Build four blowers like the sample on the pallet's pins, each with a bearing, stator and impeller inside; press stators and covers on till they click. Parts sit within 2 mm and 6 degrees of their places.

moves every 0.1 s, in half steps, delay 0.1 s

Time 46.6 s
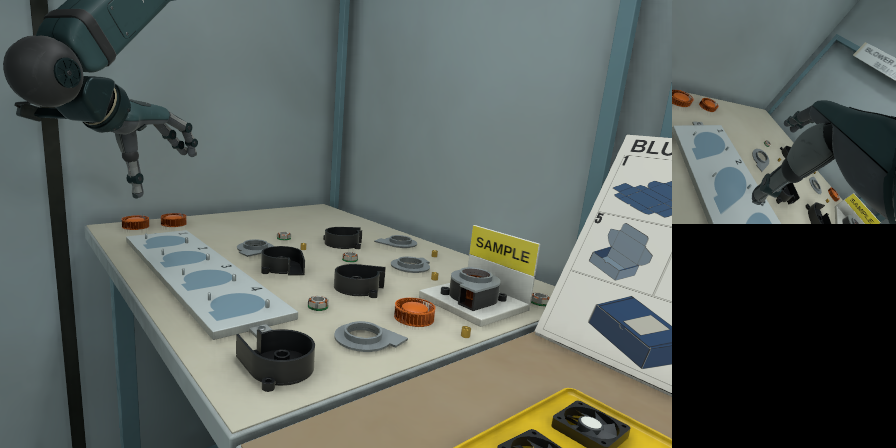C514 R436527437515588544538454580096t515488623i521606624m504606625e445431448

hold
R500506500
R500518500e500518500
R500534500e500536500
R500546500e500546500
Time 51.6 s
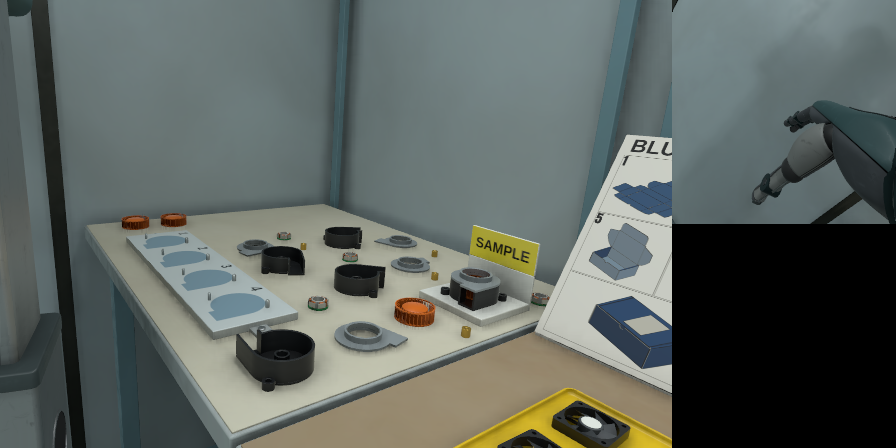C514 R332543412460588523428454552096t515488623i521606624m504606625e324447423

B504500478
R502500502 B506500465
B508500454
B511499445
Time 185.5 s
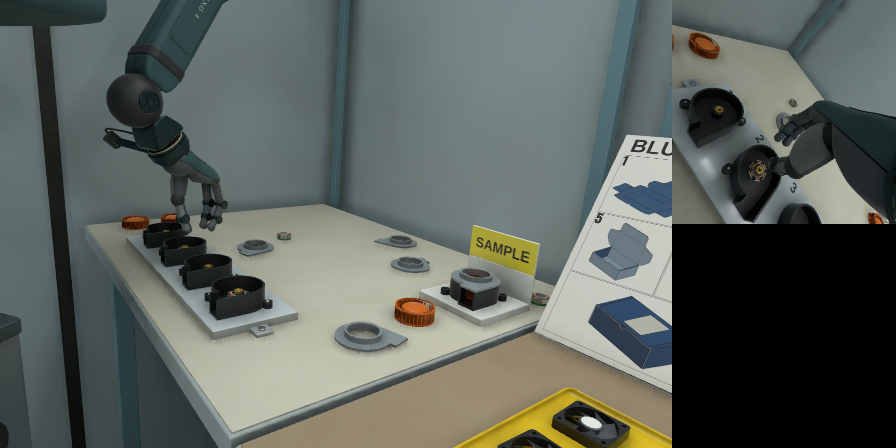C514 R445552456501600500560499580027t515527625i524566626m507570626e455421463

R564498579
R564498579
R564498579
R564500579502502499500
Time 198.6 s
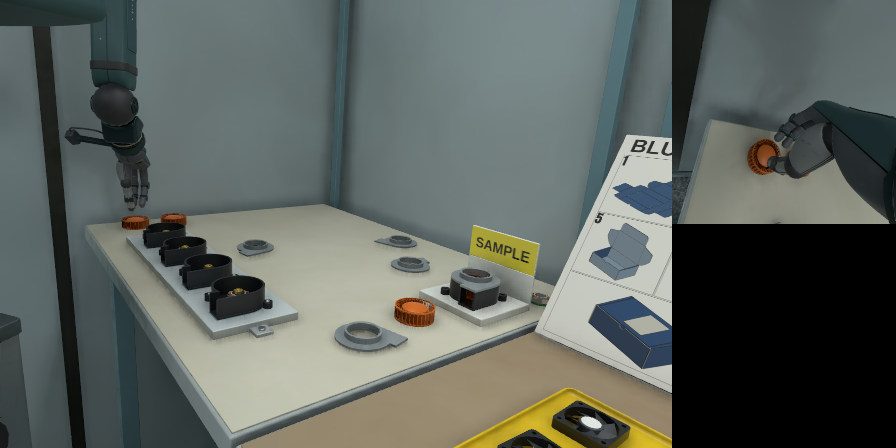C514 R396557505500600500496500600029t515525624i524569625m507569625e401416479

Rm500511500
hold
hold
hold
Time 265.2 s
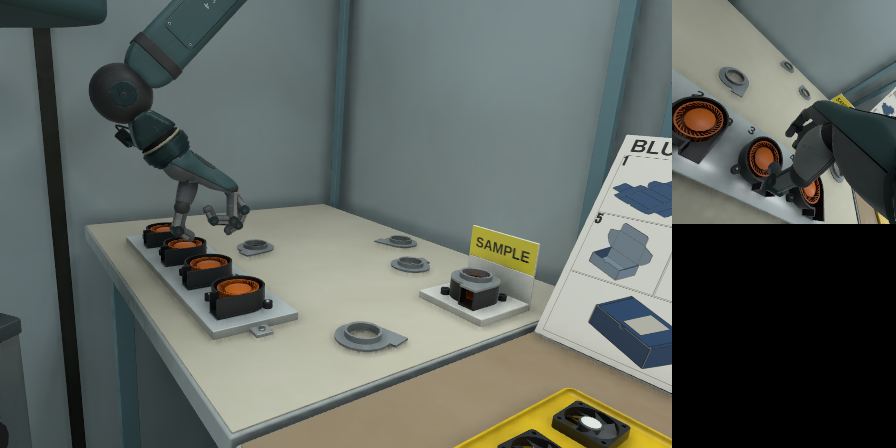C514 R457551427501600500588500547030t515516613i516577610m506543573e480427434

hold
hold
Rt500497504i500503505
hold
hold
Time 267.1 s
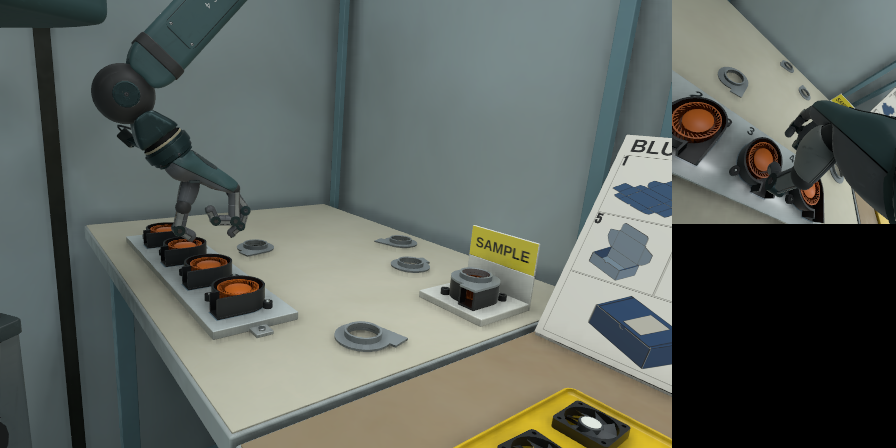C514 R457551427501600500588500547026t516518612i516575613m506544573e480427434

Rt500495501i500505501m500500501
Rt500494502i500506503
Rt499492502i499509504m500500501
Rt499493502
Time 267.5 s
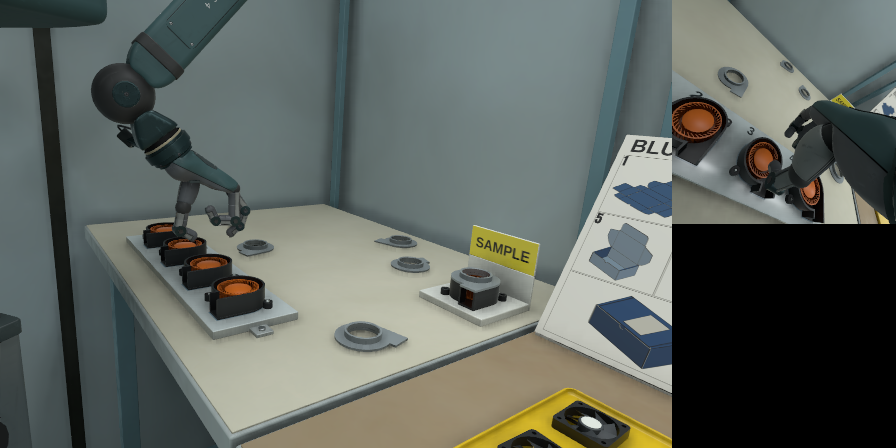C514 R457551427501600500588500547030t516516613i516578614m506543573e480427434

hold
Rt500498501
hold
hold
R500496500500498500500
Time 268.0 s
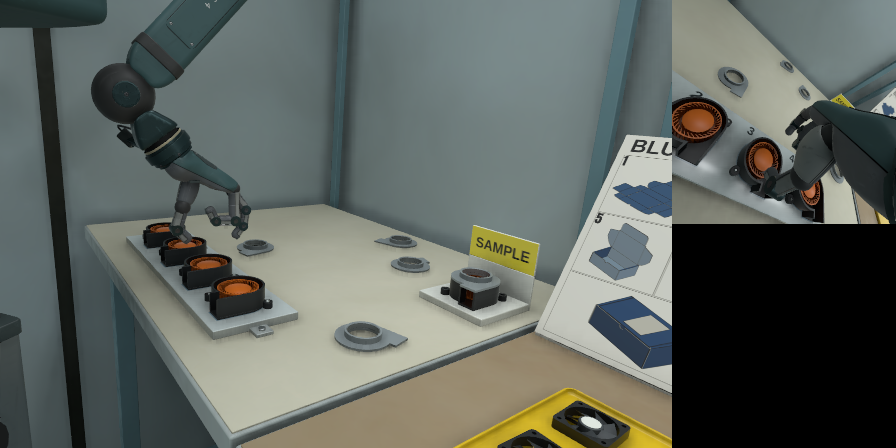C514 R457551427501600500588500547040t515509616i515584616m506543574e480427434

hold
hold
R500500500500500500500
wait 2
R503500500t500503496i500498498
Rt501508499i501492499m500500499
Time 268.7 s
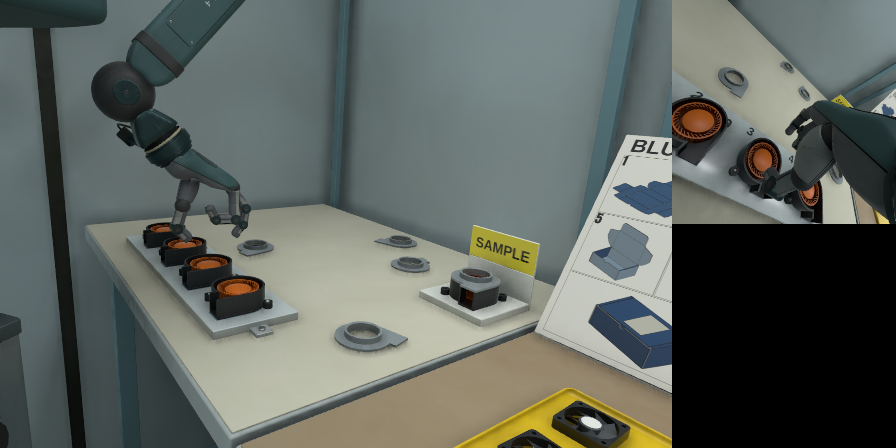C514 R457550427501600499588500547040t515510616i515584616m506543574e479426434

Rt500501497i500497496m500500499
Rt500505499i501495499
Rt501512497i502489497m500500497
Rt500501500i500500499m500500501
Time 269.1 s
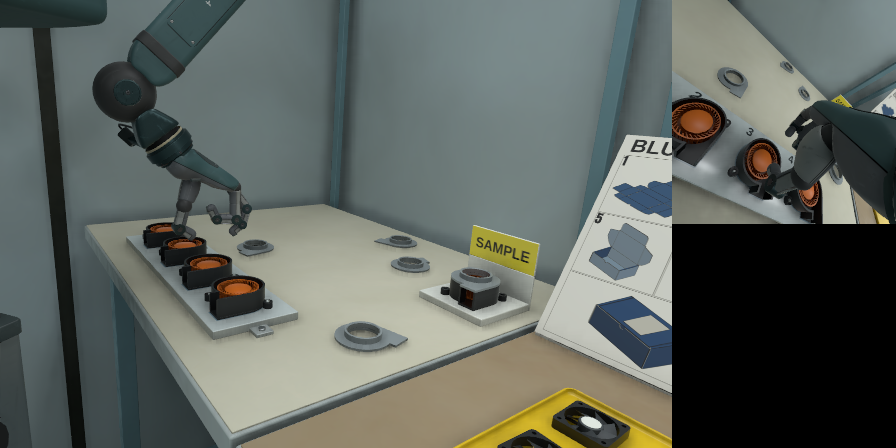C514 R458551427501600499588500547030t515516613i516577613m506543573e480426434

Rt500500499i500500499m501500500
Rt499495501i499505501m500500501
Rt499494502i499506503
Rt500492504i499508504m499500501
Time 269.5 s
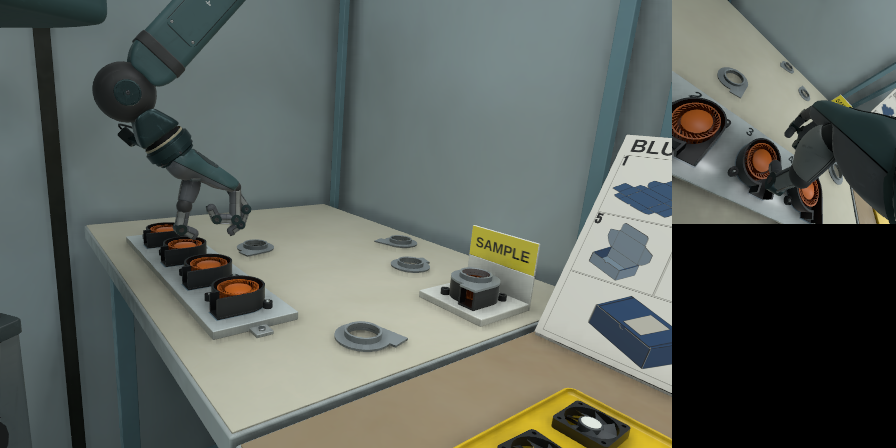C514 R458551427501600499588500547029t515517612i516577613m507543573e480426434

Rt500493503i500506503m500500501
hold
hold
hold
R500496500
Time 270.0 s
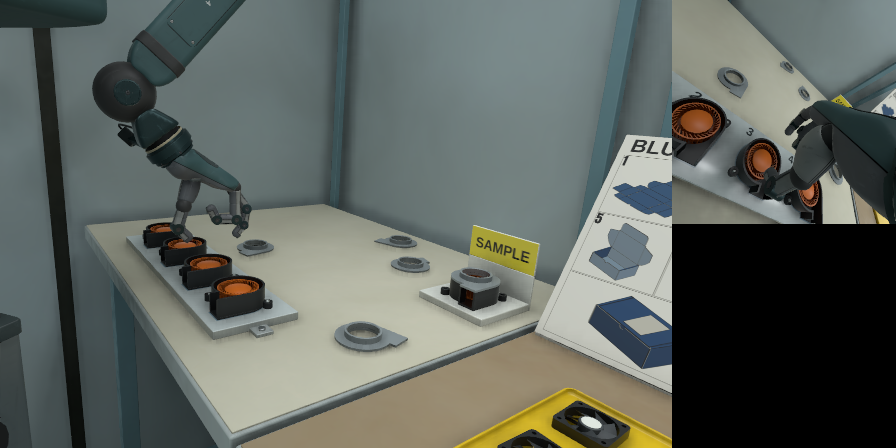C514 R458551427501600499588500547040t515509616i515584617m506543574e480426434

hold
hold
hold
R503500500498498501500t500503497i500498498
R504500502t500508499i500492499m500500499
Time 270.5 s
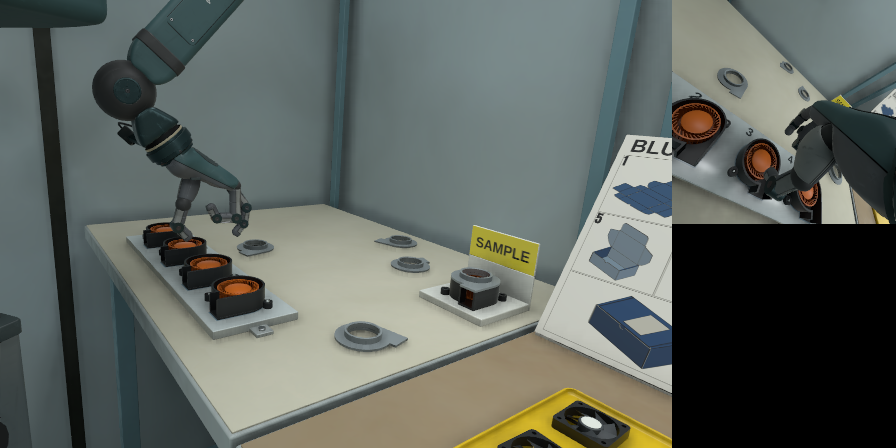C514 R458550427501600499588500547040t515509616i515584617m506543574e479426434

Rt500502497i500498495m499500500
R500500500t500505499i500495499m500500499
Rt501513497i501488497m500500497
Rt500501500i500499499m501500500
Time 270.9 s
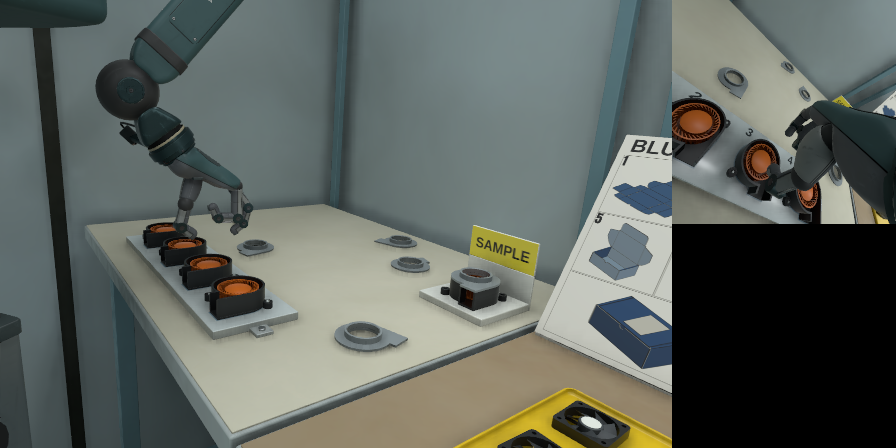C514 R458550427500600499588500548032t515514613i516579613m506543574e479425434

Rt500501500i500500499m500500501
Rt500495501i500505501m500500501
Rt500494502i500506503m500500501
Rt500492502i499509504m500500501
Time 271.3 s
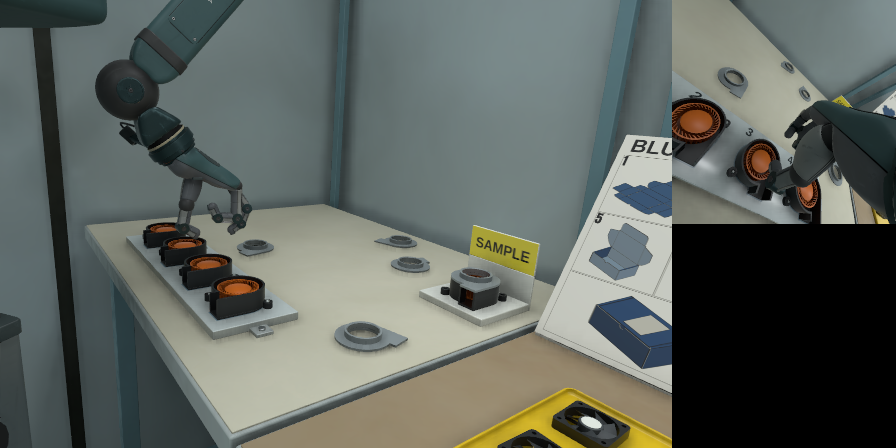C514 R458550427500600499588500548027t515518613i516575613m506543573e479425434

Rt499493502
hold
Rt500498501
hold
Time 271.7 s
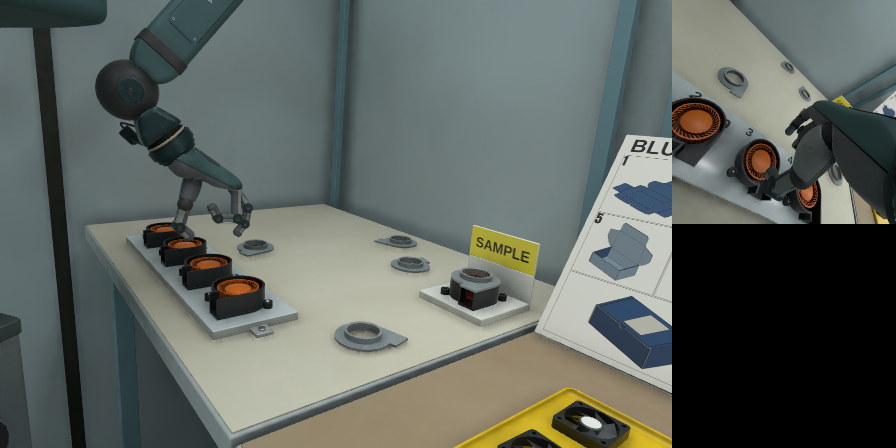C514 R458550427500600499588500548040t515509616i515584617m506543574e479425434

hold
R500498500
hold
R500498500
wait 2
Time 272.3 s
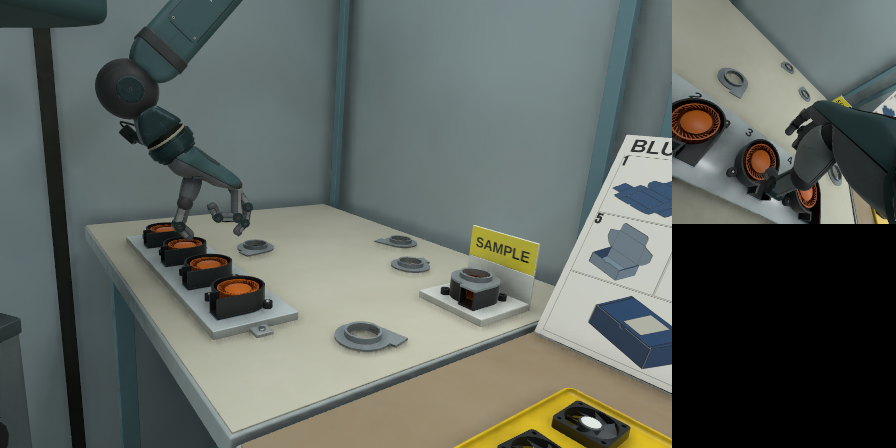C514 R458550427500600499588500548040t515509616i515584617m506543574e479424434

hold
R503500500499498498500t500503496i500498498
Rt500508499i501492499m500500499
R503500500t500501497i500498496m500501500
Rt500505499i500495499m500500499
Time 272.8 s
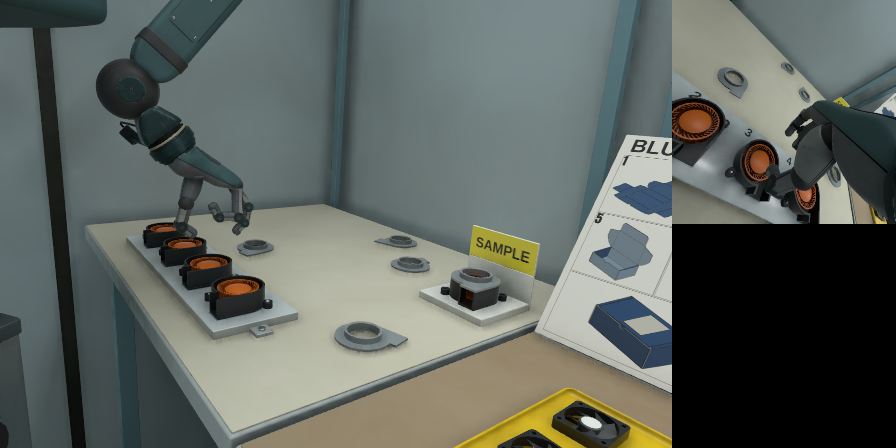C514 R458550427501600498587500549033t515514614i515579615m506543574e479424434

Rt501513497i502488497m500500497
Rt500501500i500499500m500499500
Rt500501500i500500499m500499500
Rt500495501i500505501m500500501
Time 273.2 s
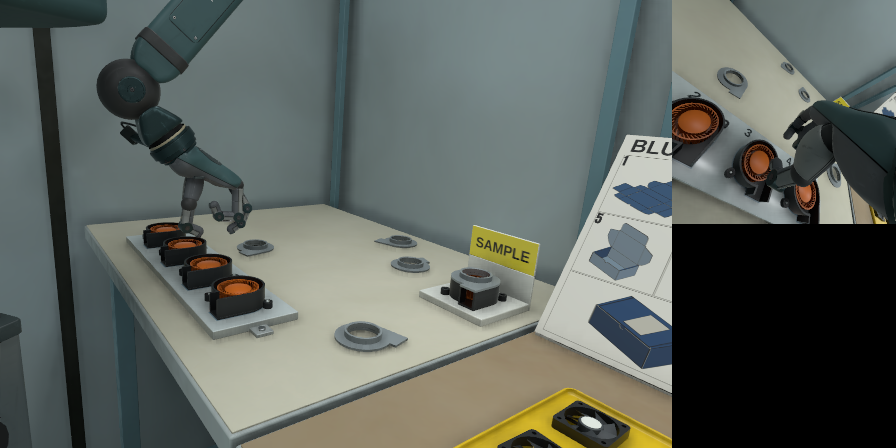C514 R459550427501600498587500549024t516520612i516574613m506543573e479424434

Rt500494502i500506502m500501501
Rt499491503i499509504
Rm500500501
hold
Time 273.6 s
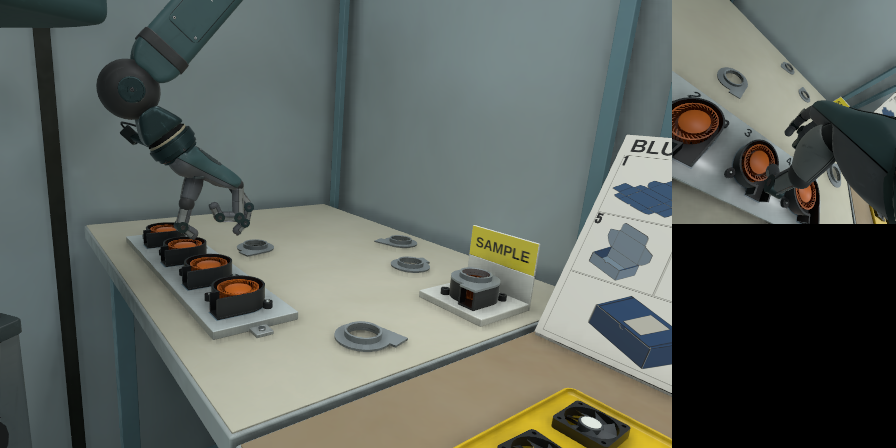C514 R459550427501600498587500549037t515512615i515583616m506544574e479424434

hold
Rt500499500
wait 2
R498496501
hold
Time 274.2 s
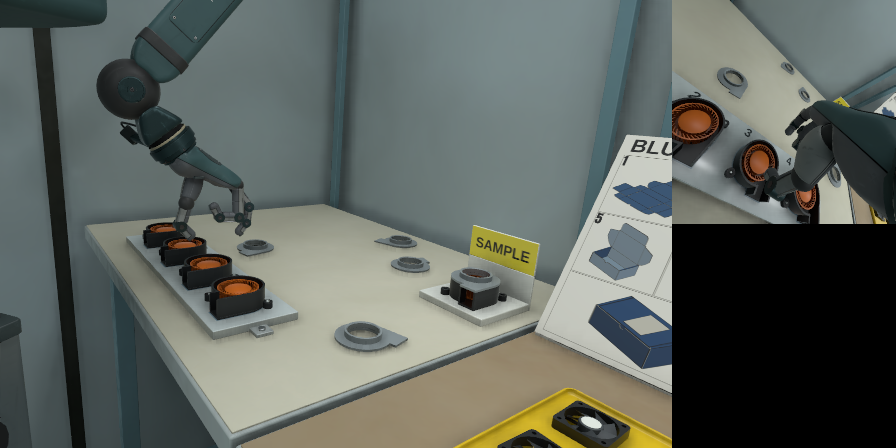C514 R459550427501600498587500549040t515509616i515584617m506543574e479424434

hold
hold
R504500499t500503497i500498498
Rt501508499i501492499m500500499
Rt500502497i500498495m499500500
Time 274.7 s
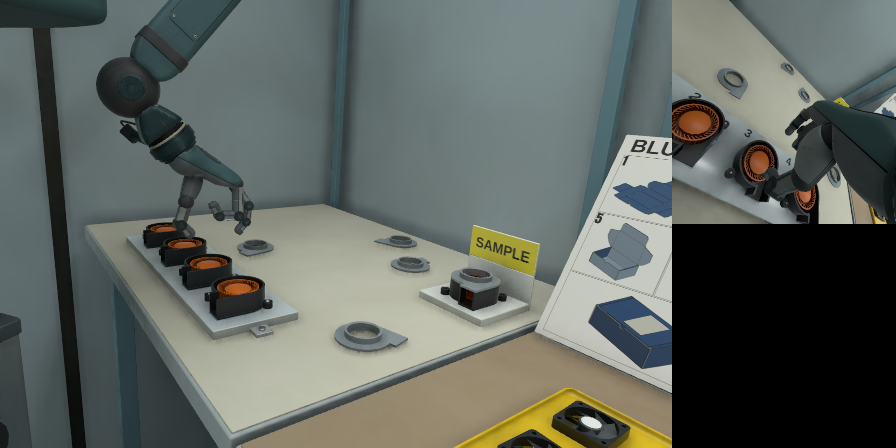C514 R459549427501600498587500549039t515510615i515584616m506543574e479423434

Rt501505499i501495499m500500499
Rt501513497i502488497m500500497
Rt500501500i500499499m501500500
Rt500501500i500500499m501500500
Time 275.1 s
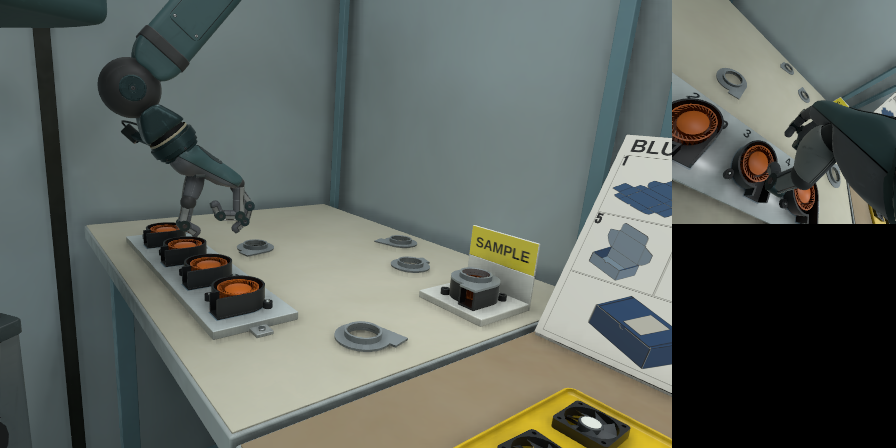C514 R459549427501600498587500549026t516518612i516575614m506543573e479423434

Rt500496501i499505501m500500501
Rt500494502i499506503m499500501
Rt499492502i499509504
Rt499493502m500500501
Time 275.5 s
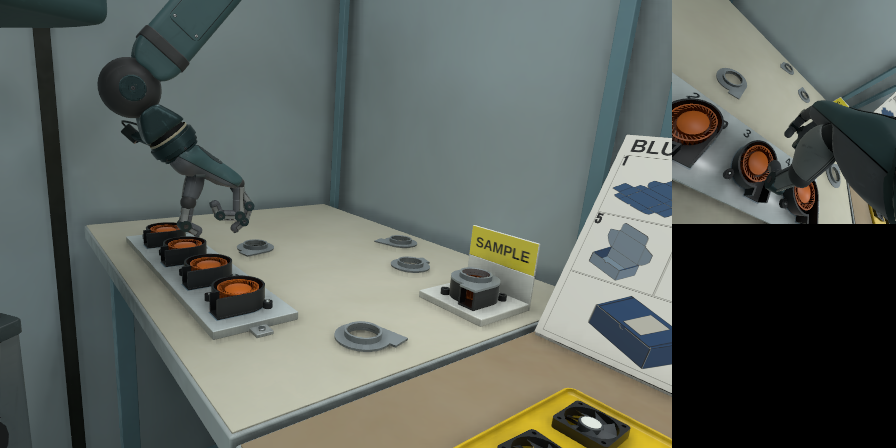C514 R459549427501600498587500549029t516517613i516578614m506543573e479423434

Rt500495502
hold
hold
hold
R501498502
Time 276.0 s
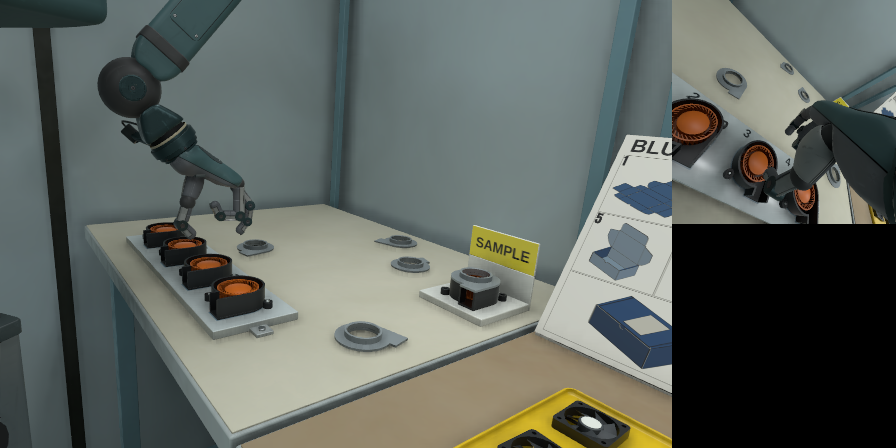C514 R459549427501600498587500549040t515509616i515584617m506543574e479423434

hold
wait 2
R503500500t500503496i500498498
Rt500508499i501492499m500500499
R500500500500498500500t500502498i500497496m500500501
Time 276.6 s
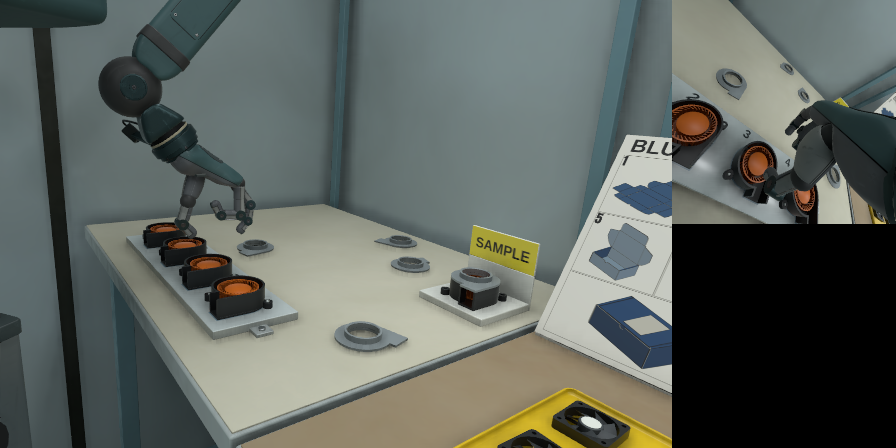C514 R459549428501600498587500549039t515510615i515584616m506543574e479423434

R500500500t500505499i500496499m500500499
Rt500513497i501489498m500500497
R500500500500500500500t499500500i500500499m500501500
Rt500500501i500500498m500500501
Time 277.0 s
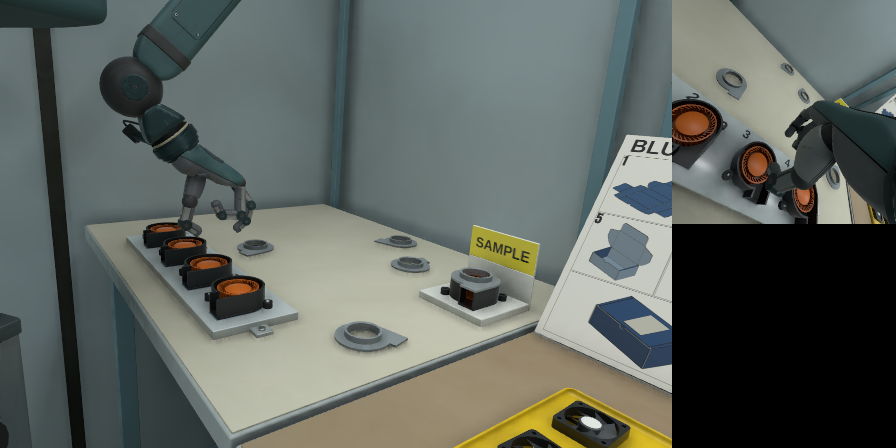C514 R459549428501600498587500549027t515518613i516576614m506543573e479423434

Rt501495501i500504500m500500501
Rt500494502i499505503m500500501
Rt500492502i500508504
Ri500507503
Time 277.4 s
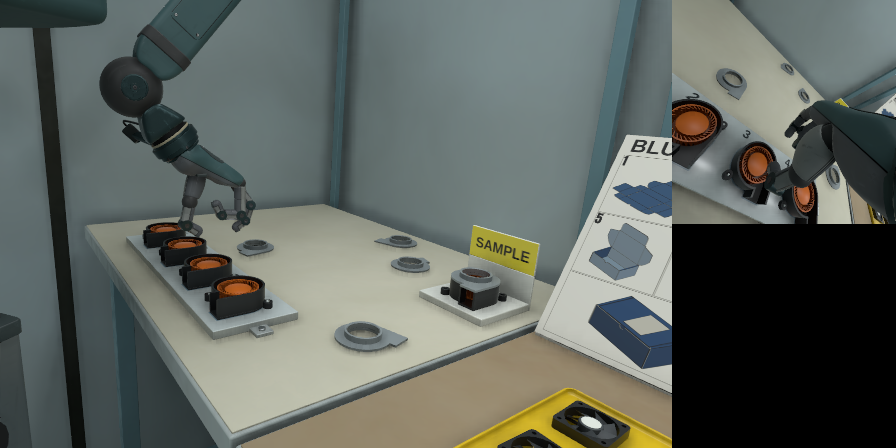C514 R459549428501600498587500549031t516515614i515578614m506544574e479423434

hold
hold
hold
R500496500
hold
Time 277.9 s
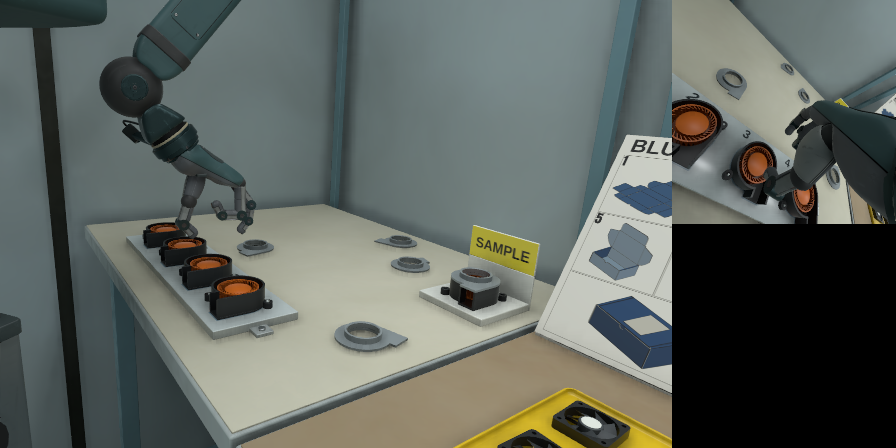C514 R459549428501600498587500549040t516509616i515585617m506544574e479423434

hold
hold
R503500500t500503497i500498498
R504500502t500508499i500492499m500500499
R503500500t500501497i500497495m500499500
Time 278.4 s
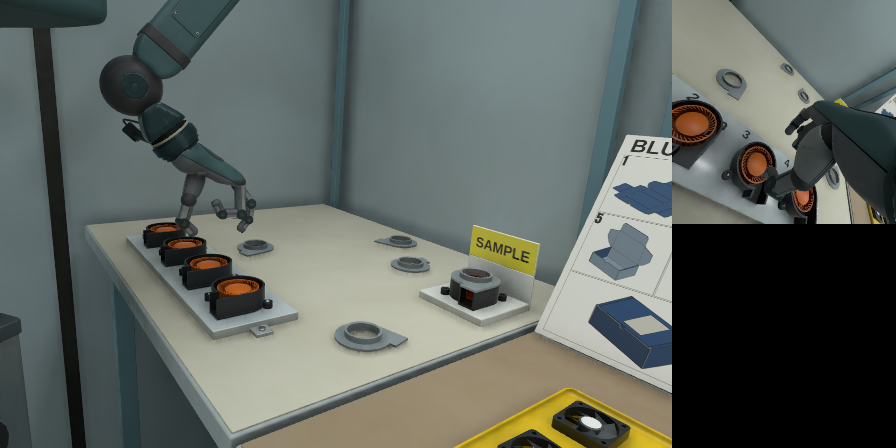C514 R460549428501600498587500549039t516510615i515584616m506544574e479422434

Rt500505499i500495499m500500499
Rt501513497i502488497m500500497
Rt500501500i500499500m500501500
Rt500501500i500500499m500499500
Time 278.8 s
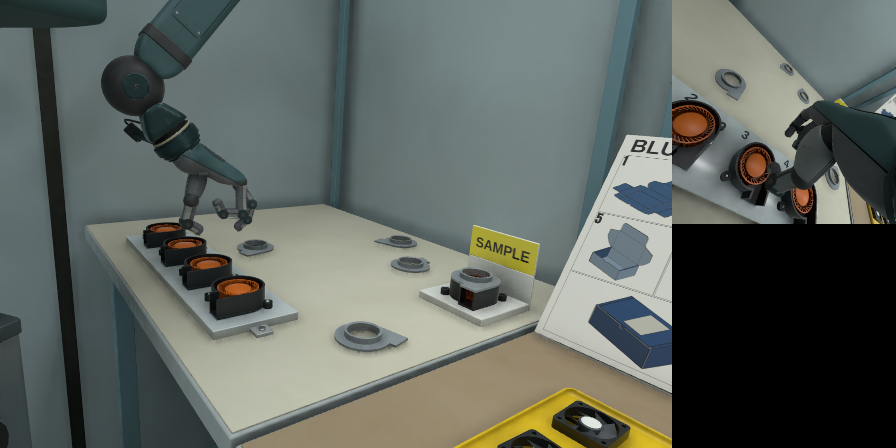C514 R460549428501600498587500549026t516518613i516575613m506544573e479422434

Rt499495501i499505500m500500501
Rt499494502i499506503m500500501
Rt500491503i499509504
Rt500493502m500500501
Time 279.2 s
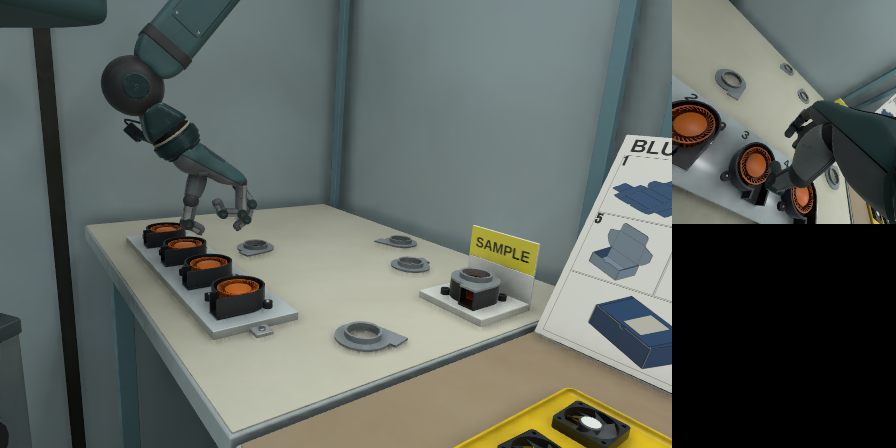C514 R460549428501600498587500549030t515516613i515578614m506544573e479422434

Rt500496501
hold
hold
R500498500
R498498501500498500500
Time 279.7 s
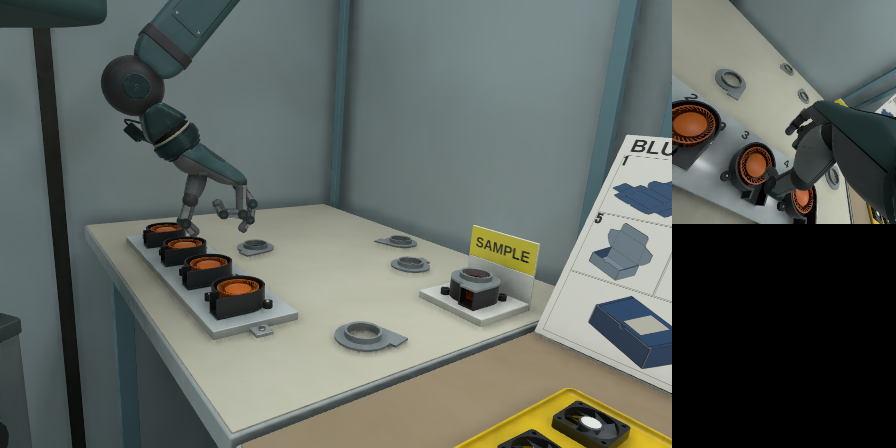C514 R460549428501600498587500549040t515509616i515584617m506544574e479422434

hold
R500500500
hold
hold
R503500500t500503497i500498498
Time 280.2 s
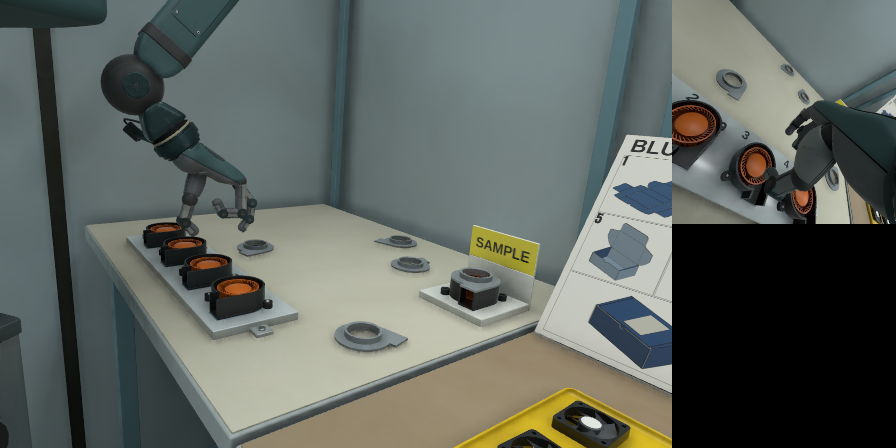C514 R460548428501600497587500550040t515509616i515584617m506544574e479422434

R504500499t501508499i501492499m500500499
Rt500501497i500497496m500500501
Rt500505499i500495499m500500499
R500500500500498500500t501513497i502488497m500500497
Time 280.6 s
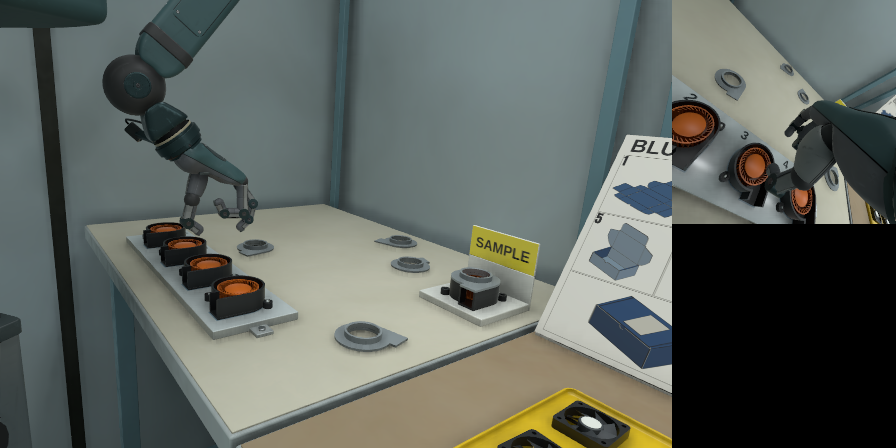C514 R460548428502600497587500550032t516514614i515579614m506544574e479421434

Rt500501500i500499500m500500499
R500500500500500500500t500504499i500497498m500500499
Rt500489503i499513504m500500502
Rt499490503m500500502
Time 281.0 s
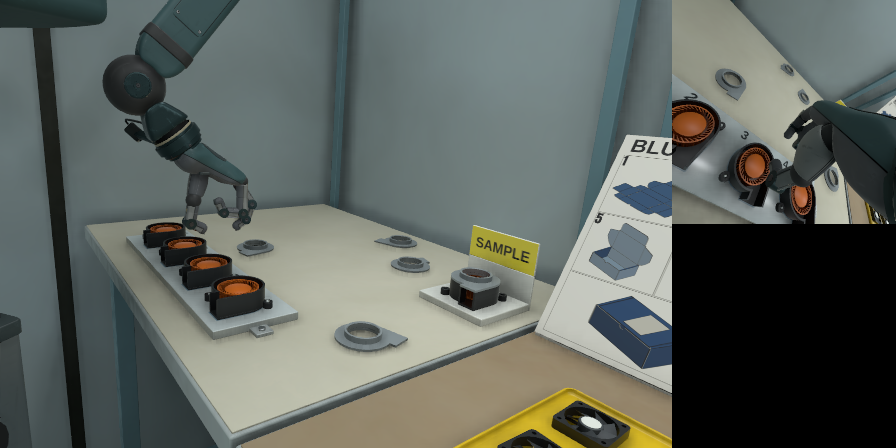C514 R460548428502600497587500550025t516519612i516574613m506544572e479421434

Rt500491503
Rt499496502
hold
Rt500499500
